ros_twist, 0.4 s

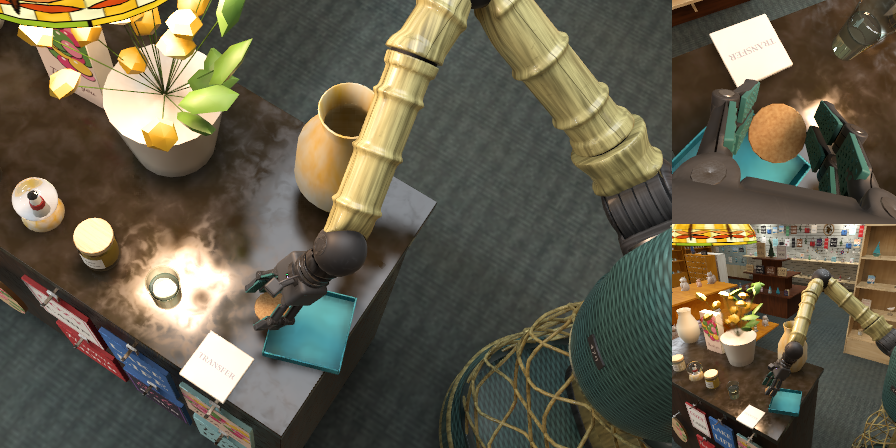R 755 -208 95, 55 2 -84, 4 -100 0, 61. Camera 827 274 1541, -15 -39 -91, -98 21 7

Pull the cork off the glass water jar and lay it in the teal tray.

twist: {linear: {x: -0.139, y: 0.065, z: -0.073}, angular: {x: -0.01, y: -0.01, z: 0.10}}
gripper: {position: 0.050}
